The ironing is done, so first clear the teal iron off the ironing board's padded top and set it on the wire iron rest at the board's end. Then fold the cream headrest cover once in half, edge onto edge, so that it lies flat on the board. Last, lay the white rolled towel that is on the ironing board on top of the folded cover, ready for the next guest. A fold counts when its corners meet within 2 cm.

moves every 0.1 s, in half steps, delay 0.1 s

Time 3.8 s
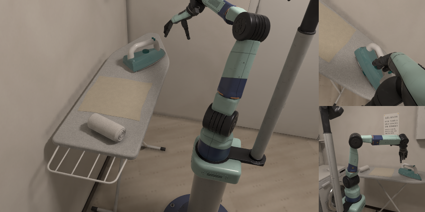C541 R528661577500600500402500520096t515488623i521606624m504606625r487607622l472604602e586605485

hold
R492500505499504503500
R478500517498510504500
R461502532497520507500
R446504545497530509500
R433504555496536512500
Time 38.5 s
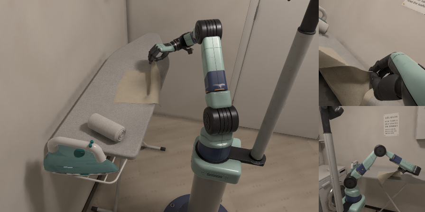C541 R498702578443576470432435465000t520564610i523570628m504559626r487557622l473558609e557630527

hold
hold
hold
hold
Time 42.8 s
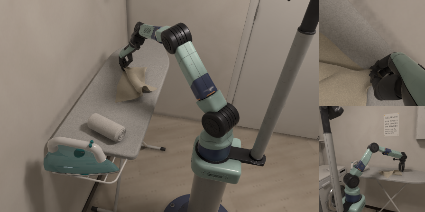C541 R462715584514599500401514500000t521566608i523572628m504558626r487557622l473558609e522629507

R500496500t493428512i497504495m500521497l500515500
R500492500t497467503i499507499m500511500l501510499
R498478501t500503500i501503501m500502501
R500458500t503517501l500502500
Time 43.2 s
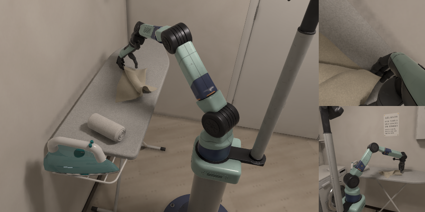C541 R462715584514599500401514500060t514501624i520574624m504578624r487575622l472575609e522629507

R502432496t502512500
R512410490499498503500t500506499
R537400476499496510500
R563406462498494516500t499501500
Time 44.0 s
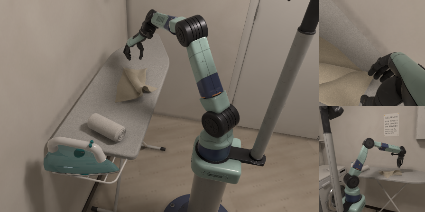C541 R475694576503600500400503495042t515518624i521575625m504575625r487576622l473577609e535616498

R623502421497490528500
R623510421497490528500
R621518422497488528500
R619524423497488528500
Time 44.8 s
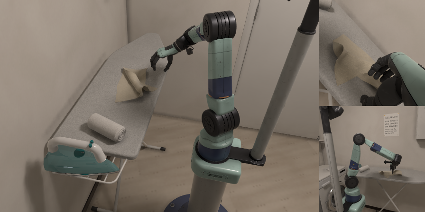C541 R509697554475597497405475485042t515518625i521575625m504575625r487576622l473577609e557605484

R547512470497494509500
hold
hold
R503502498500500500500
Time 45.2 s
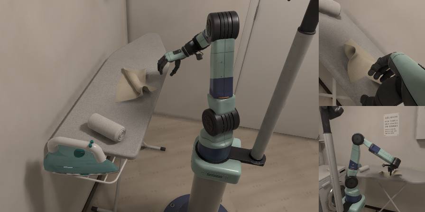C541 R516699549470595495407469483042t515518625i521575625m504575625r487576622l473577609e560604483

hold
R500500500
Rt499492500i500493500m500493500r500492500l500492500
Rt496478500i501491501m499491502r499490502l499486500
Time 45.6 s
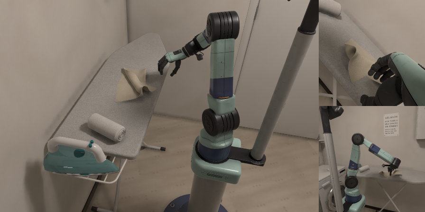C541 R516699549470595495406469483042t515518625i521575625m504575625r487575622l473577609e560604483

Rt495474499i501491501m499491502r499490501l499486500
Rt496477497i500491500m500490500r500489500l500488500
Rt497482495i499491500m501488498r501490498
Ri499491499
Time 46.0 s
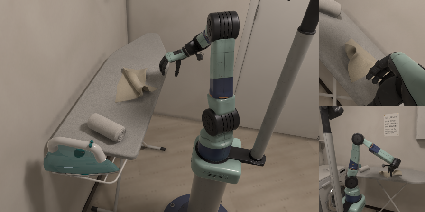C541 R516699549470595495406469483058t510490623i522563626m503563627r487562623l472560610e560604483

hold
hold
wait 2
R492506495499500506500
R483514492497502514500
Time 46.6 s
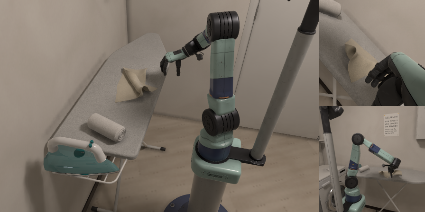C541 R516699549470595495406469483059t509482620i521556625m504555625r487557621l472558610e560604483

R472524487495502522500
R463530483495504529500
R455536479496504534500
R450542478494506539500
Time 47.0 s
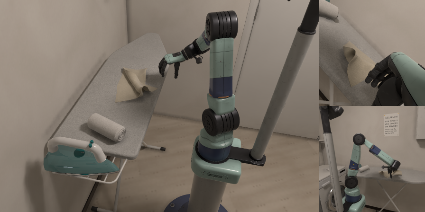C541 R514701548463593494409463484059t509481620i521556625m504555625r487557621l472558610e559605486

R447546477494506539500
R448550479494506539500
R459556484496506531500
R469560489497504521500
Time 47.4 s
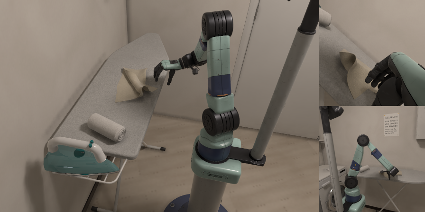C541 R505707544444583492418444488059t509481620i521556625m504555625r487557621l472558610e557608494

R481556493499502513500
R488546496
R494530499
hold
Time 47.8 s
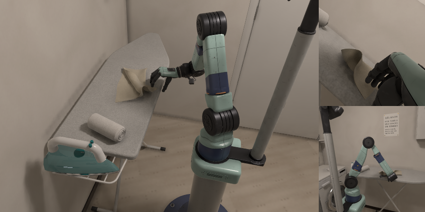C541 R500716543437577492424436490059t509481620i521556625m504555625r487557621l472558610e554613504

R500506500
hold
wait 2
R500504500
R500508500
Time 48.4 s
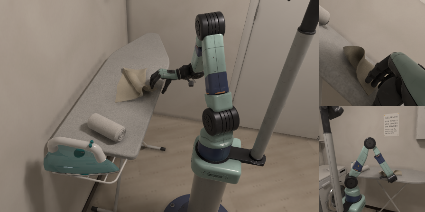C541 R500718543436577492424436490059t509481620i521556625m504555625r487557621l472558610e553614506

R500512500
R500512500
R500512500
R500514500
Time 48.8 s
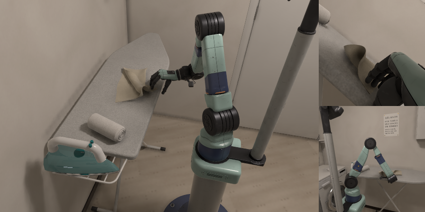C541 R500719543436577492424436490059t509481620i521556625m504556625r487557621l472558610e553615507

R500500500
hold
hold
hold
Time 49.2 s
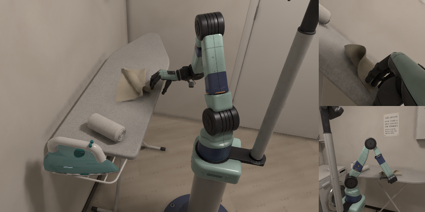C541 R500719543436576492424435490060t509481620i521557625m504556625r487557621l472558610e553615507

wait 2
R503500501
R511502502
R521502503
R528504503
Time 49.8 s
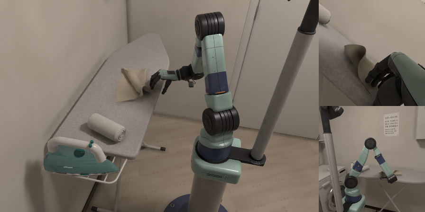C541 R500719543436577492424436490060t509481620i521556625m504556625r487557621l472558610e553615507

R533504503
R534504502
R535504503
R535502503
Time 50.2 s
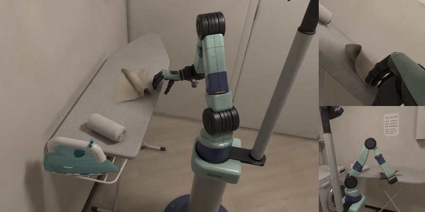C541 R504719543436576492424436490061t509481620i521557626m504558626r487557621l472558610e555615508

R531502504m500497499
hold
R513502501
hold
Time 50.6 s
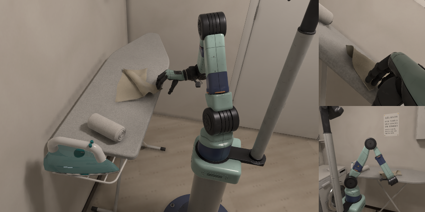C541 R509719544436576492424435490062t509481620i521557626m504559627r487557621l472558610e556615508

hold
hold
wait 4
Rt501508504
Rt504521505
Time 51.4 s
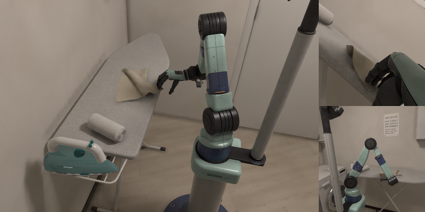C541 R510719544436576492424435489062t509481620i521557626m504559627r487557621l472558610e556615508

Rt505528505
Rt506542503
Rt506542497
Rt506543490
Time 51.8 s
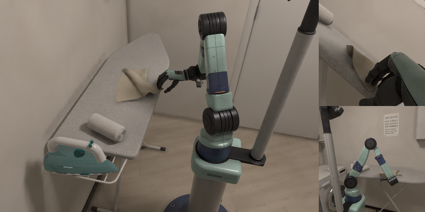C541 R510719544436576492424435489025t515519626i521557626m504559627r487557621l472558610e556615508

Rt506539485
hold
Rt506532481
Rt506533477
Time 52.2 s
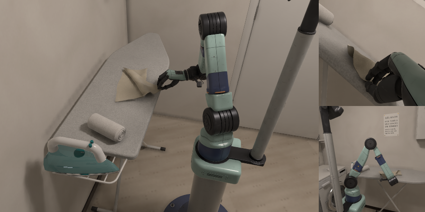C541 R511719543436576491424436490000t519547621i522562627m504559627r487557621l472558610e556615508

Rt505531477
hold
hold
hold
hold
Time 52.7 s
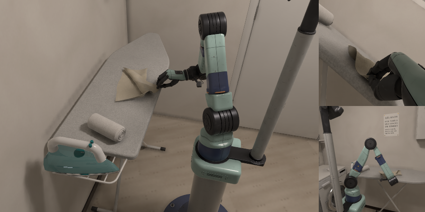C541 R510719543436576491425435489000t519559615i522567628m504562627r487557621l472558610e556615508

R496494500500500496500
R493484500501498490500
R486470500502494482500
R477456498504490473500
R468448495505484468500
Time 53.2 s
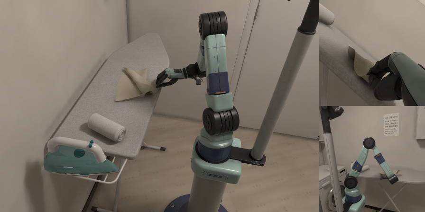C541 R509717543440579491422439488000t519560614i522567628m504561627r487557621l472558610e556614506

R462446493507482467500
R462452493507482470500
R467460493505484475500
R478474495504488483500
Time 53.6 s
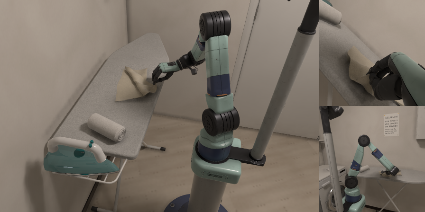C541 R505710542454588489414453479000t520562612i523568628m504559627r487557621l472558610e556608494

hold
hold
R499498498
hold
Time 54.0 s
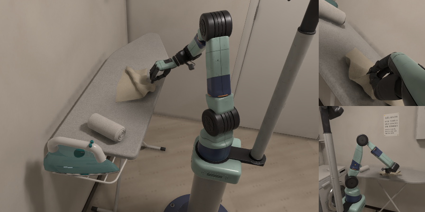C541 R503707542460591488413458475000t520563612i523568628m504559627r487557621l472558610e555607490

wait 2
R491488494501496494500
R480474487504492488500
R463454476509484477500
R449440469511478469500
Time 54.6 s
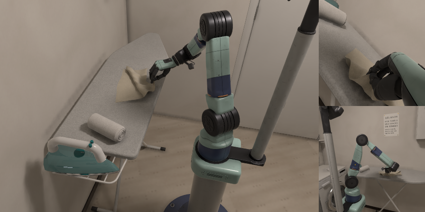C541 R502707541461591488413459474000t520563612i523568628m504559627r487557621l472558610e556606489

R434436464515472464500
R420442461517470460500
R410454460519470459500
R405466459522470460500
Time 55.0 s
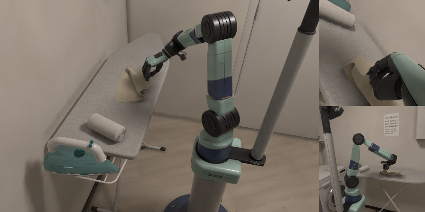C541 R494698536479597491411477460000t520563611i523568628m504559627r487557621l472558610e556604480

R403482460524470460500
R402496459526468462500
R402508459527468464500
R405514459528468465500
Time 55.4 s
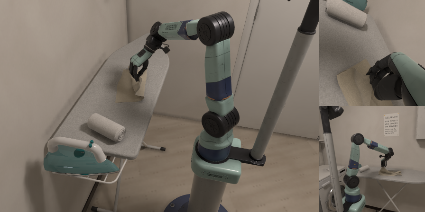C541 R483694531498600499415497447000t520563611i523568628m504560627r487557621l472558610e552604478

R414516463524472470500
R431514471520478475500
R454510480514486484500
hold
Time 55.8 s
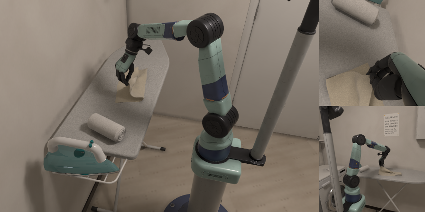C541 R470696526514598513426519435000t520564611i523568628m504560627r487557621l472558610e543607478

hold
hold
hold
hold
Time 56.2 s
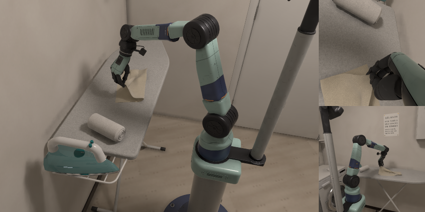C541 R466697524519597518431526433000t520564611i523568628m504560627r487557621l472558610e541607478

hold
R492514495500498500500
R485530488502496499500
R473554480
R465570472502494496500
R464578473502494496500
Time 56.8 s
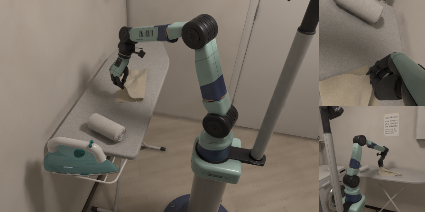C541 R464700523519596519431527432000t520564611i523568628m504560627r487557621l472558610e539608479

R468574476
R476562482503496498500
R484548486
R490530492502498499500
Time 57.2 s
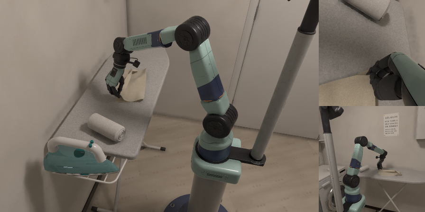C541 R459711519520596520434529431000t520564611i523568628m504560627r487557621l472558610e533611481

hold
hold
hold
hold
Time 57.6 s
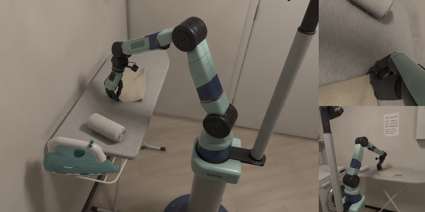C541 R458714518520596521434529431000t520564611i523569628m504560627r487557621l472558610e532612481

Rt496468513i498499497m500510498r500510500l501509500
Rt495436512i497509496m501517497r501517500l499517500
Rt495429509i497511496m501521498l500519500
Rt498466501i499510499m500512500r500512500l500514499
Rt500502499i501503501m500503501r500507500
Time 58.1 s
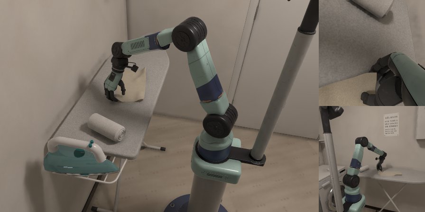C541 R458715518520596521434529430033t516523625i521572625m504571624r488569621l472570610e531612481

Rt502515501
Rt500512501r500502500
hold
hold
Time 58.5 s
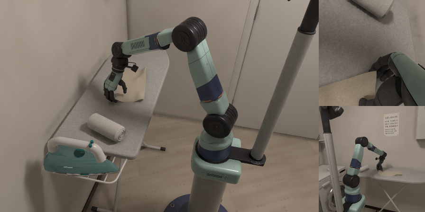C541 R458715518520596521434529430050t516513624i521578625m504578625r488578621l472580609e531612481

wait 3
R497498495
R490496488
R480484480498504501500
R472466471498510501500
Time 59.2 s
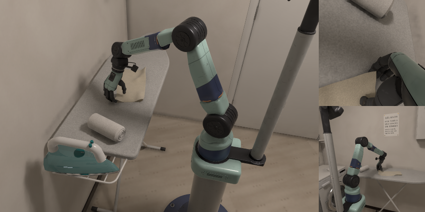C541 R457714518520596521434529431047t515516625i521578625m504578625r488578621l472580609e531612481

R473442472496520505500
R481420479495530508500
R499414491493540512500
R519424497494546513500
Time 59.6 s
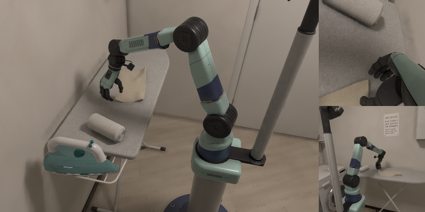C541 R454708514520596518429527435047t515516625i521578625m504578625r488578621l472580609e533610479

R538442499494552513500
R550458501495552515500
R556468502495554515500
R559472502496554517500
